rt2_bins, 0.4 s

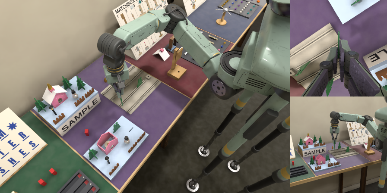R 620 192 162, 0 -1 -100, 70 71 0, 2. Base. Camera 305 590 827, 25 -52 -82, -90 -44 0

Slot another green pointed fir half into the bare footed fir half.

0 109 193 136 129 128 220 255 128 128 128
